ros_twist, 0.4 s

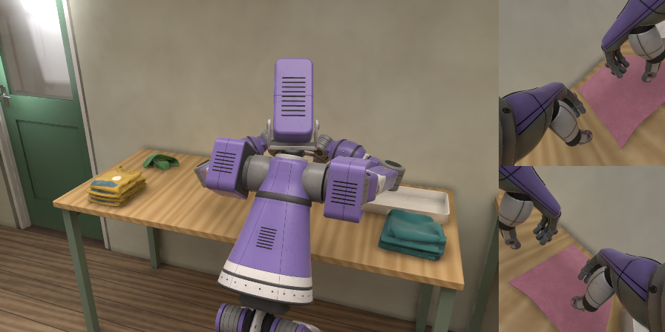R 588 26 94, 3 1 -100, 97 23 4, 36, tips 15 21 124, 21 72 126, 4 73 126, -13 73 122. L 583 169 93, 3 -1 -100, -98 18 -3, 36, tips 15 -22 124, 21 -72 125, 4 -73 126, -13 -73 122. Base. Camera -1086 -351 879, 85 35 -39, 38 -93 -1

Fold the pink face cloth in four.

right_twist: {linear: {x: -0.027, y: -0.111, z: -0.010}, angular: {x: -0.02, y: 0.00, z: -0.19}}
right_gripper: {position: 0.036}
right_thumb: {thumb_x: 0.000, thumb_y: 0.000, thumb_z: 0.000}
right_index: {index_x: 0.000, index_y: 0.000, index_z: 0.000}
right_middle: {middle_x: 0.000, middle_y: -0.002, middle_z: 0.000}
right_ring: {ring_x: 0.000, ring_y: 0.000, ring_z: 0.000}
left_twist: {linear: {x: -0.020, y: -0.063, z: -0.019}, angular: {x: 0.00, y: 0.00, z: 0.15}}
left_gripper: {position: 0.034}
left_thumb: {thumb_x: 0.000, thumb_y: -0.003, thumb_z: 0.000}
left_index: {index_x: 0.000, index_y: 0.000, index_z: 0.000}
left_middle: {middle_x: 0.000, middle_y: 0.003, middle_z: 0.000}
left_ring: {ring_x: 0.000, ring_y: 0.003, ring_z: 0.000}
cmd_vel: {linear: {x: 0.000, y: 0.000}, angular: {z: 0.000}}
